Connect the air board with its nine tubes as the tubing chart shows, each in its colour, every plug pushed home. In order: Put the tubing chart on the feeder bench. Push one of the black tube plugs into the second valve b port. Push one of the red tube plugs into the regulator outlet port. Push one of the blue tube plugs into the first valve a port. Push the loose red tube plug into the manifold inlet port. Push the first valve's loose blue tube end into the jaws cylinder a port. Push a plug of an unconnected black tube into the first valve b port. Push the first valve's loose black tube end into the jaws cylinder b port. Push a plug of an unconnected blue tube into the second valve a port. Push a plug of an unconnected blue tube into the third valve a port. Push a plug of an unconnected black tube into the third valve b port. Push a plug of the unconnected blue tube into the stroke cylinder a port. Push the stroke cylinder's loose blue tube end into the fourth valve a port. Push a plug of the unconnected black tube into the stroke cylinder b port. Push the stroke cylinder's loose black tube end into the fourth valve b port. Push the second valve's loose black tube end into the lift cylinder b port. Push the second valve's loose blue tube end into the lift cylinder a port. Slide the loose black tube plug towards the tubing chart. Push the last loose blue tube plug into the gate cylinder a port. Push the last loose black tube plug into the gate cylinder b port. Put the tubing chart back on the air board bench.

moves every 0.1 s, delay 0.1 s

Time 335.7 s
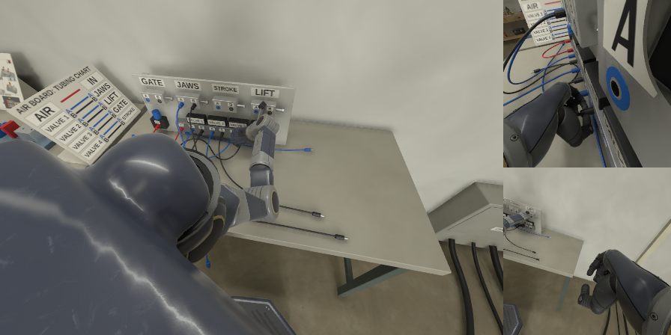C550 R644559193472589535531474592010t517529606i518564608m506544574r490540566l479539559e595567141 L491652420507588547599500486001t515465605i518442607m507455563r490457556l478458551e507615315 E550550

L502497509
L501496509
L500497504
L498498500
L498498500
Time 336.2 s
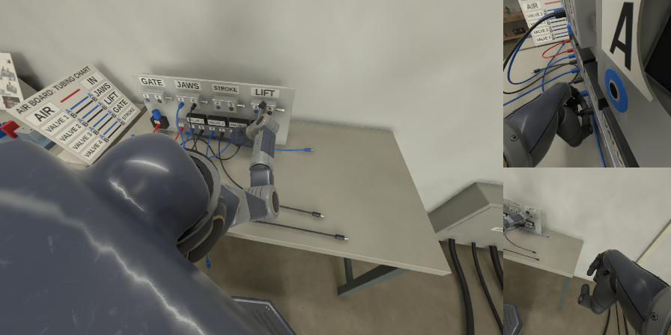C550 R644559193472590535531474592010t517529606i518564608m506544574r490540566l479539559e595567141 L491652420507588548599500486001t514465605i518442607m507455563r490457556l478458551e507615314 E550550

hold
hold
hold
L499500500
